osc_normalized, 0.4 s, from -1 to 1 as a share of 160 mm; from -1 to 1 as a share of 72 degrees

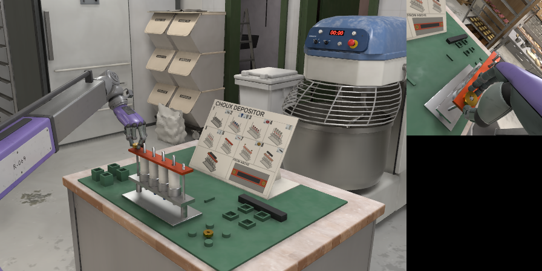R 718 370 1099, 1 0 -100, 17 -99 0, 26, tips 15 27 122, 24 69 123, 6 67 123, -8 31 78, -18 33 70. Base. Camera -36 -784 1550, 65 70 -30, 74 -68 0

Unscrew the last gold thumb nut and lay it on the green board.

[0.005, 0.001, -0.002, 0.002, 0.002, 0.539, 0.83, 0.009, 0.098, -0.030, -0.006, -0.027, -0.007, 0.001, -0.046, -0.018, 0.000, -0.006, -0.022, 0.009, -0.008, -0.030, 0.000, 0.000, 0.000]
